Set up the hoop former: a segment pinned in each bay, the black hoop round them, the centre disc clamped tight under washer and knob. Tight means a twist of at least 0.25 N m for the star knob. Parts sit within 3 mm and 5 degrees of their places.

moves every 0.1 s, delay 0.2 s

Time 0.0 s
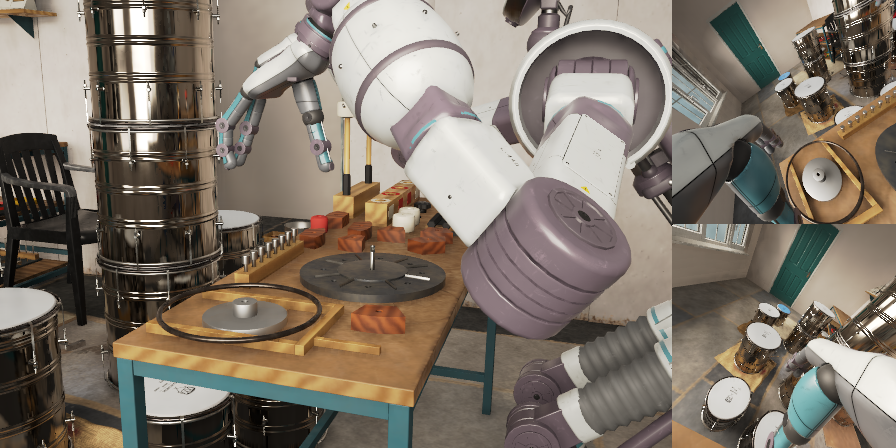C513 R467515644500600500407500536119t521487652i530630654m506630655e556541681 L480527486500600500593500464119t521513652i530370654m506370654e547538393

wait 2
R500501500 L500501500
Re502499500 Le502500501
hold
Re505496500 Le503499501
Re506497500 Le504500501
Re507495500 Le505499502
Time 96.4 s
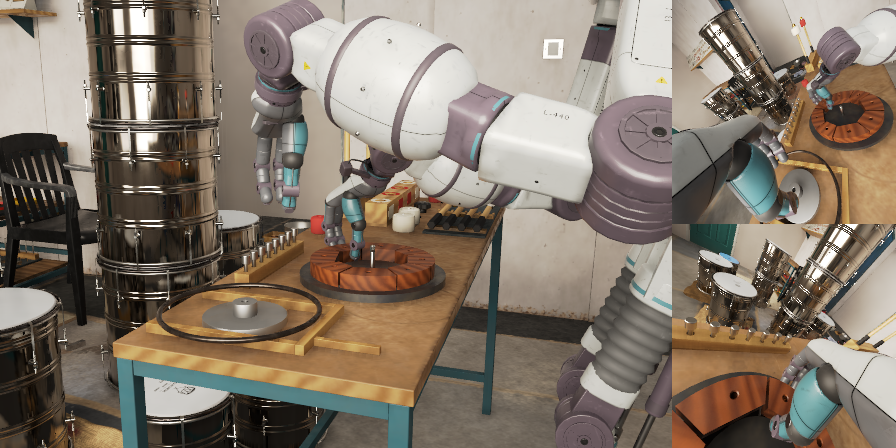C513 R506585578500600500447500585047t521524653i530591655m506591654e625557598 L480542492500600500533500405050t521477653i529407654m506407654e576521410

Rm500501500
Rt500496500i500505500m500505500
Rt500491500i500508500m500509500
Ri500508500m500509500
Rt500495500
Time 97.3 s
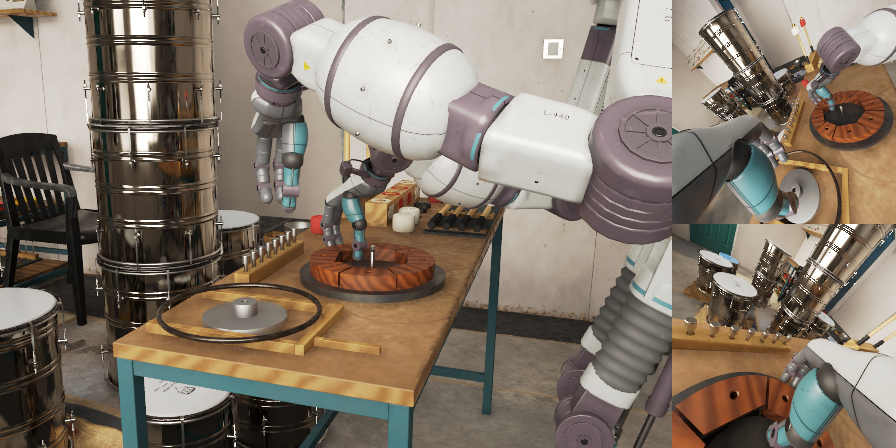C513 R506585578500600500447500585068t521513653i530601654m506602654e625557598 L480542492500600500533500405050t521477653i529407654m506407654e576521410

R499484501500499500500
R498477503500498500500
R492474508500494500500e488496512
R485476515500489499500e484494523
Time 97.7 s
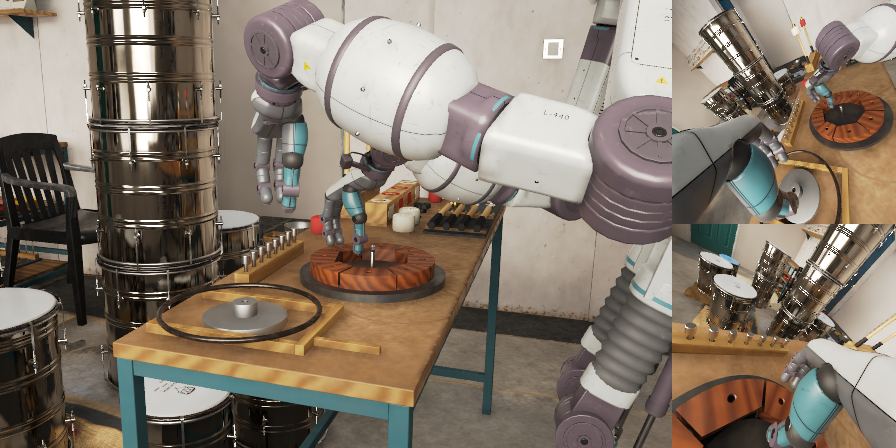C513 R506580578500600500446500584068t521513653i530602654m506602654e625557598 L480542492500600500533500405050t521477653i529407654m506407654e576521410

R478481522500485500500
R474488524500483500500
R473494524500482500500
R473497524500482500500e485485546
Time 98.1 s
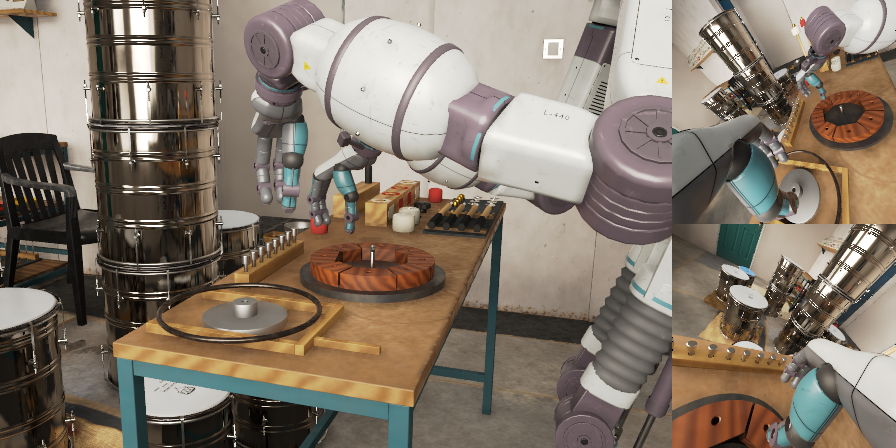C513 R500571585500600500433500574068t521513653i530602654m506602654e619555606 L480542492500600500533500405050t521477653i529407654m506407654e576521410

R474500525499482501500e485481554
R473499526499482501500e489483543
R476501524499483500500e494490524
R479500519499485501500
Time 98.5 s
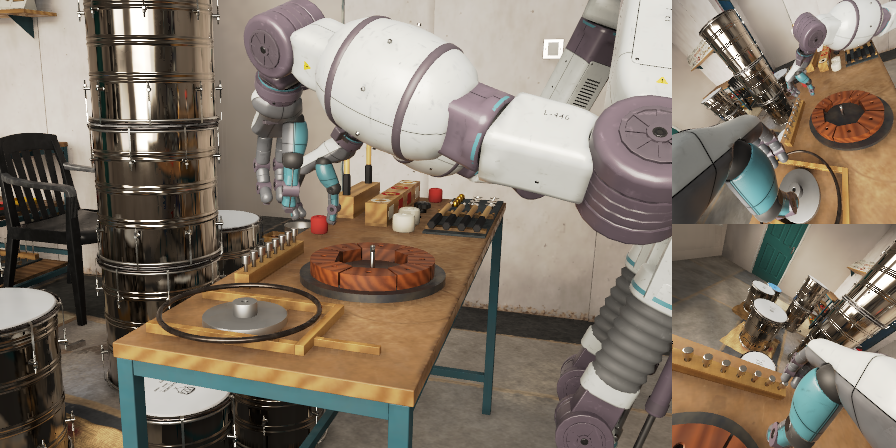C513 R489570595500600501416500555068t521513653i530602654m506602654e613549623 L480542492500600500533500405050t521477653i529407654m506407654e576521410

R483500515499488501500
R487499513499492501500
R492500509499495501500
hold
